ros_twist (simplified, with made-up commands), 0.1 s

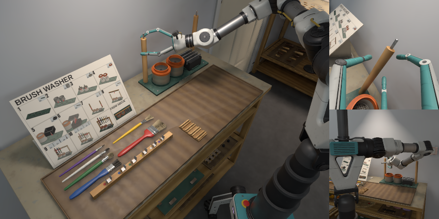R 641 -529 215, 97 -8 -25, -8 -100 0, 86, tips 0 -49 199, 43 24 199, -43 24 200. Base. Camera 532 498 851, 0 -70 -72, -100 -2 2

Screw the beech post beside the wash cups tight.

twist: {linear: {x: 0.002, y: -0.006, z: 0.019}, angular: {x: 0.00, y: 0.38, z: 0.35}}
gripper: {position: 0.086}
thumb: {thumb_x: 0.000, thumb_y: 0.000, thumb_z: 0.000}
index: {index_x: 0.000, index_y: 0.000, index_z: 0.000}
middle: {middle_x: 0.000, middle_y: 0.000, middle_z: 0.000}
cmd_vel: {linear: {x: 0.000, y: 0.000}, angular: {z: 0.00}}
